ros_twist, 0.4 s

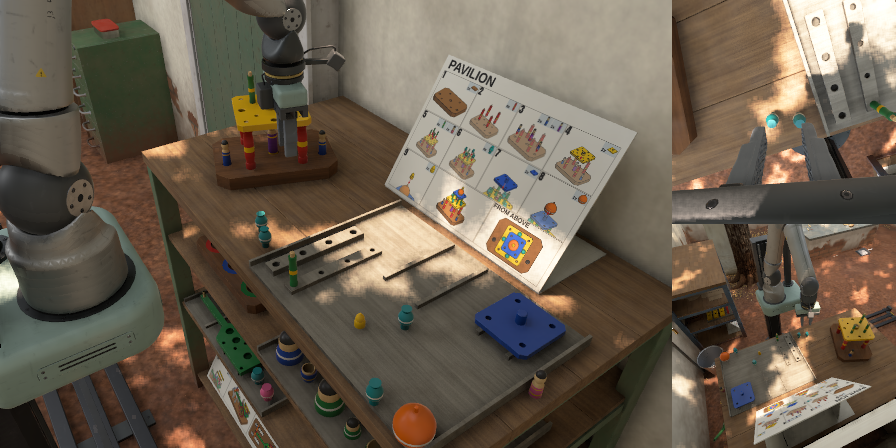R 430 44 1056, 0 0 -100, -26 -96 0, 31. Base. Camera -2 -743 1533, 46 67 -59, 83 -56 0

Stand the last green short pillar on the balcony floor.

twist: {linear: {x: -0.092, y: -0.159, z: -0.065}, angular: {x: 0.00, y: 0.00, z: 0.06}}
gripper: {position: 0.031}
cmd_vel: {linear: {x: 0.000, y: 0.000}, angular: {z: 0.000}}
